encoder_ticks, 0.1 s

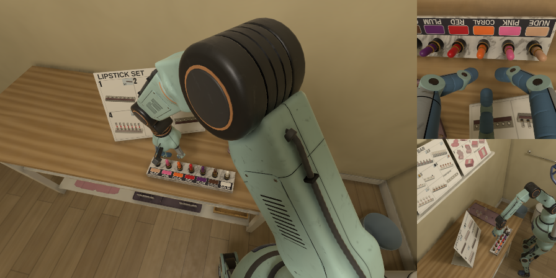R joints -40 37 97 -14 44 5, 407 314 124, 5 -10 -99, 70 71 -4, 26, tips 0 -21 147, 18 11 146, -18 11 147. Torso joints 305. Base. Head -3 56. Camera 41 207 746, 56 -3 -83, -5 -100 0
1593,2471,3155,1885,2548,2102,26,0,-21,147,18,11,146,-18,11,147,305,0,0,2048,2016,2685

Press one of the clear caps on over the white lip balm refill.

1646,2444,3201,1898,2515,2043,26,0,-21,147,19,11,146,-18,11,147,305,0,0,2048,2016,2685
